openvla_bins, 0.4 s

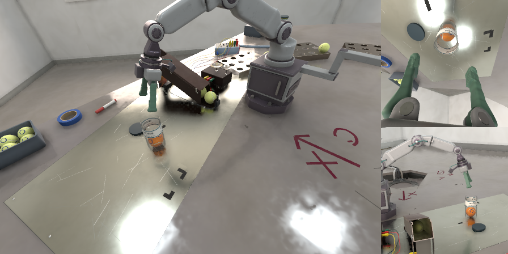R -150 -94 608, -22 80 56, 45 59 -67, 100. Camera 1288, -6 -73 -68

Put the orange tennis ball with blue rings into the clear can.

134 114 120 128 128 128 255
